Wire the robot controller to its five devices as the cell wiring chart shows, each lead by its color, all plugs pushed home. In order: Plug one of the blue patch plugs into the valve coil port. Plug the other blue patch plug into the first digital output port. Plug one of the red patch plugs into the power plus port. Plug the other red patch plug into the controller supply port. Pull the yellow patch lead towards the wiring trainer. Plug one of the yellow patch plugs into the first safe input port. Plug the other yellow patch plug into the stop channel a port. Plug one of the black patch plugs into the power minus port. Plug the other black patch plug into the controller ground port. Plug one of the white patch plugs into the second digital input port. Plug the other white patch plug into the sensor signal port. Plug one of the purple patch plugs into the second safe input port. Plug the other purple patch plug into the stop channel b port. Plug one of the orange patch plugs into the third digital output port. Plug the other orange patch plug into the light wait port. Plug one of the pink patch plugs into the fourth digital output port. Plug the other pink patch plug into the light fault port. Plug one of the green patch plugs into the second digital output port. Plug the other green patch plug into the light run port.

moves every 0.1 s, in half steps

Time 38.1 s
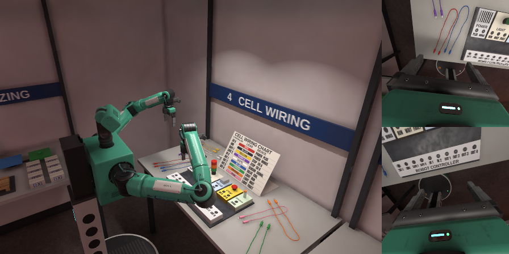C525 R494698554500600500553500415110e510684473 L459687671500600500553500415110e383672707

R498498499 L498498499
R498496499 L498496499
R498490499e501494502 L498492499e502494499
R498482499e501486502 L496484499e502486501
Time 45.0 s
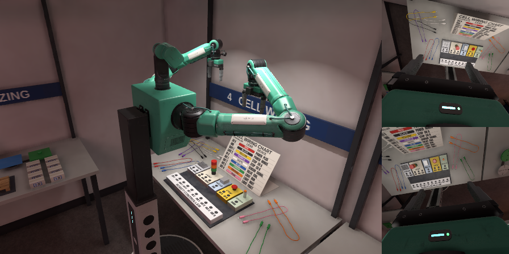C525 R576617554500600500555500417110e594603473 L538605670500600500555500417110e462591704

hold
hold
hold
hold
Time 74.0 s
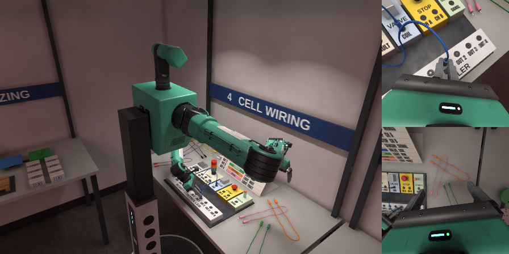C525 R606691515524594525572500431110e553612422 L512757559563577488482500402012e468695656

L497512501
L498514499
L498512499
L498514499500500500500e505500496
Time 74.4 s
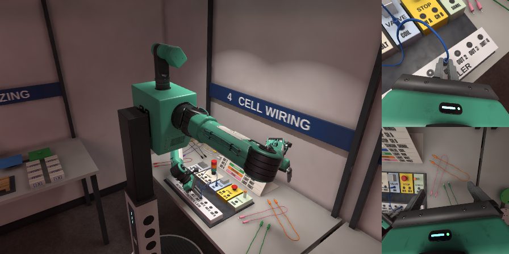C525 R606691515524594525572500431110e553612422 L512758559563577488482500402012e467695655

L498516499e507500497
L498516499
hold
L497514501501500503515
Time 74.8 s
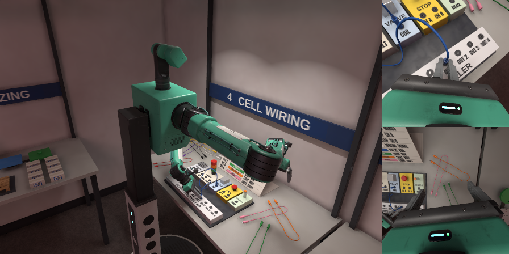C525 R606691515524594525572500431110e553612422 L512759559564576488482500402012e468695655

L499510502501500503508
L500504500
L498492499499502502500
hold
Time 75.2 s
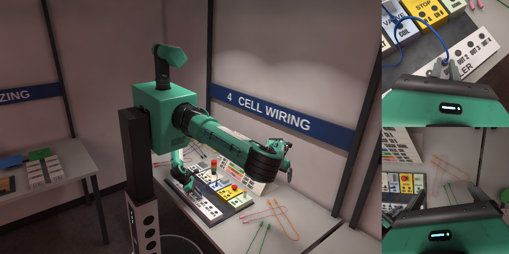C525 R606691515524594525572500431110e553612422 L512760559563577488482500402020e468695655

hold
hold
hold
hold
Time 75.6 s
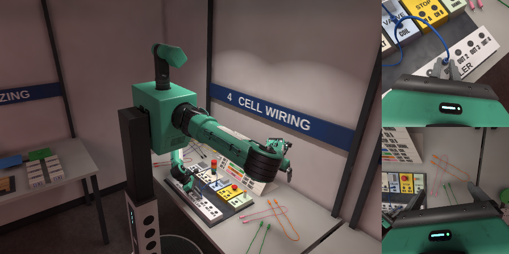C525 R606691515524594525572500431110e553612422 L512760559563577488481500402020e468695655

L486482503
L472462505500500500507
L456438509e489494519
L443424517499498502500e488490528
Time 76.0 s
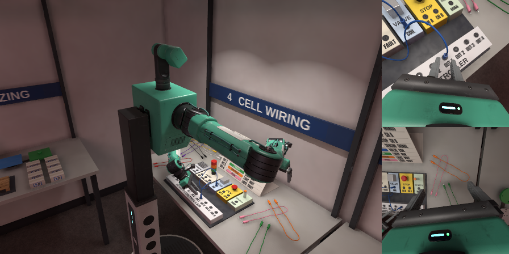C525 R606691515524594525572500431110e553612422 L505750561563577488481500402027e466695658

L436428548495498511500e475472558
L431442581493498524500e462450592
L430458604489496538500e454426611
L430470612488494547500e452406617
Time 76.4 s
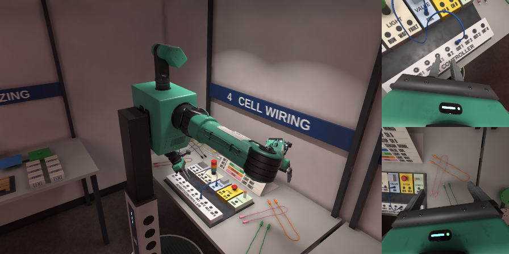C525 R606691515524594525572500431110e553612422 L490738579545588484485490402027e458684676

L430480612487492552500e451392612
L433490607489492553500e451388597
L440496604490492554500e455388581
L443500602493492553500e461394565
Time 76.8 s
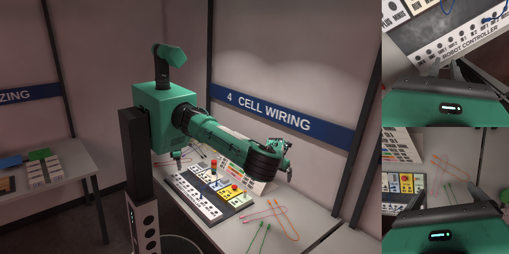C525 R606691515524594525572500431110e553612422 L477736602509597478497479402027e448661698

L443504602494492552500e465402551
L443508599495492550500e467416538
L443512602499490552500e466436525
L442516608501490556500e458462515
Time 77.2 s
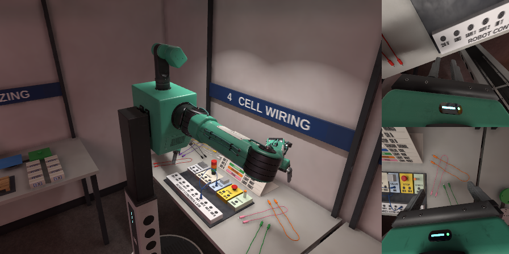C525 R606691515524594525572500431110e553612422 L465738624473593476512479403027e439643707

L438524610502492557500
L432534611501494559500
L433542609504494558500
L436548602508496556500e509532490
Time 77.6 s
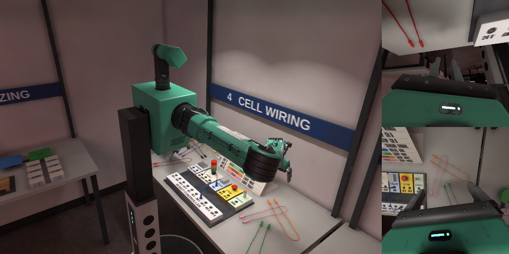C525 R606691515524594525572500431110e553612422 L452746648438575476524489403027e435641707

L441550591510498550500
L443552577508498542500
L456548555505500525500
L463544533505500511500
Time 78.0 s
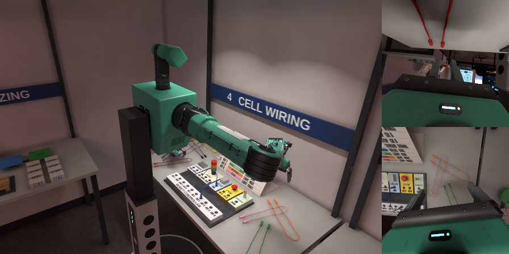C525 R606691515524594525572500431110e553612422 L441757662421558478526499404027e438650704

L474536514503500502500
L482526505
L491512503
L496504502
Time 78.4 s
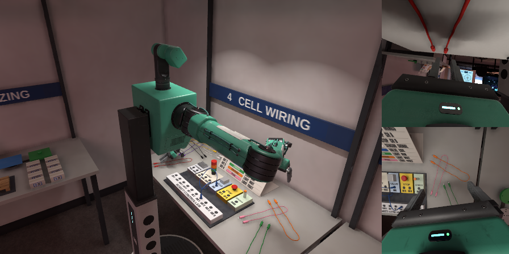C525 R606691515524594525572500431110e553612422 L438762664421558479526500404027e438653703

hold
hold
L483504493
L466512489500498500500e470514494
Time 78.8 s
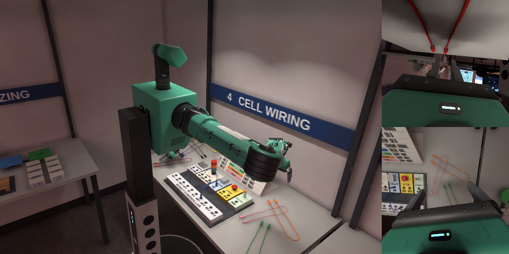C525 R606691515524594525572500431110e553612422 L436763663421558479526500404027e437653703

L462522489500496500500e465522491
L467530492500494500500e482520490
L477530494
L491524496
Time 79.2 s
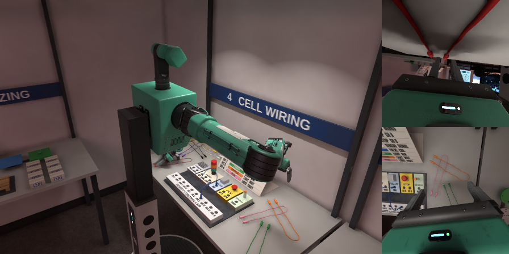C525 R606691515524594525572500431110e553612422 L430769661421557476529500404027e432657701

L497516498
L498508499498500499473
L497504501
hold
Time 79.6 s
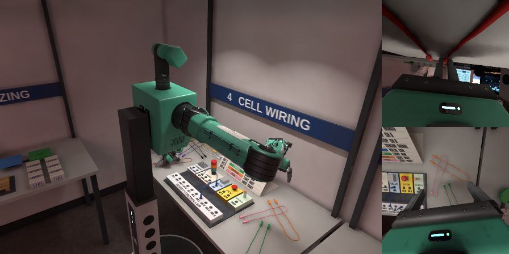C525 R606691515524594525572500431110e553612422 L430770661422557476529499404011e433659700

hold
hold
hold
L498478499
L504454498503500499500
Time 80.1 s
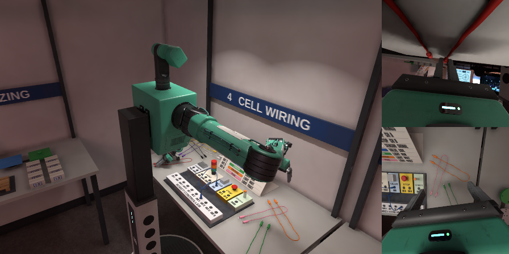C525 R606691515524594525572500431110e553612422 L430769661422557476529500404011e432658701

L522436496506500494500
L544426489512500489500
L570430482528496476500e495448521
L586440476543494461500
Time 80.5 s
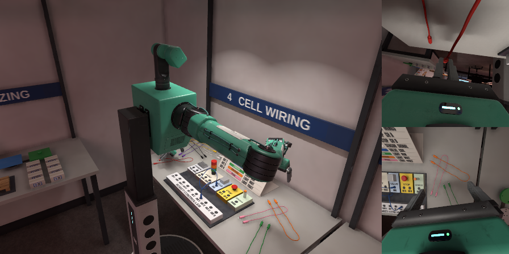C525 R606691515524594525572500431110e553612422 L442753658431571485532511406011e429648705

L593450476546492454500
L592456478544490450500
L588458480542488449500
L586460480540486445500
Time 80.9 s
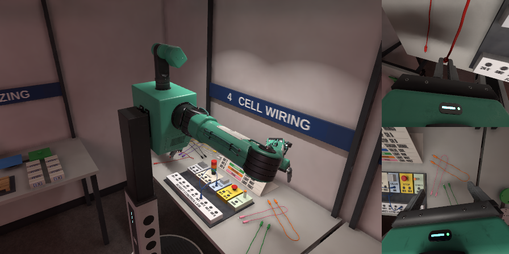C525 R606691515524594525572500431110e553612422 L463743653464593509546526415011e429643707

L589462478536484443500e518510498
L591466479535484441500e531520494
L591470479531486439500e532532488
L588474477528486437500e531544482
